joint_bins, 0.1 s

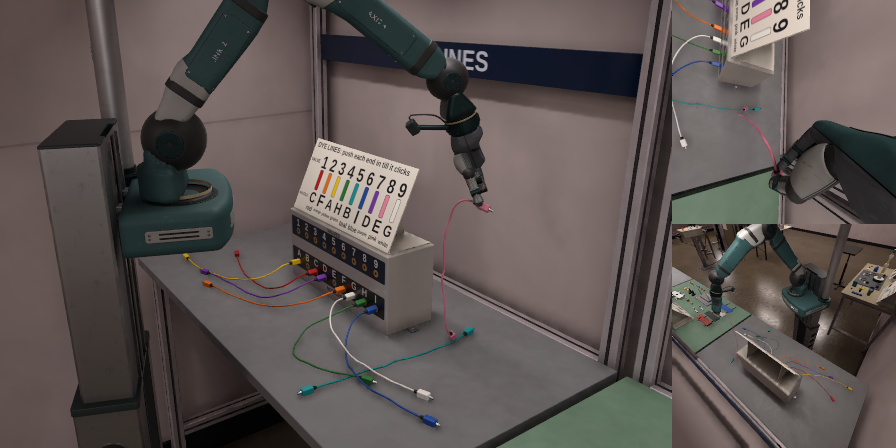R joints 7 28 100 30 -73, 612 -91 378, 7 -59 -81, 52 71 -47, 1, tips 15 36 124, 16 58 125, 6 45 62. Torso joints 878. Base. Camera 118 -1139 737, 19 92 -34, 98 -21 -1

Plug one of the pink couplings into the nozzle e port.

133 120 129 143 123 0 128 128 128 128 128 128 128 128 128 128 128 128 128
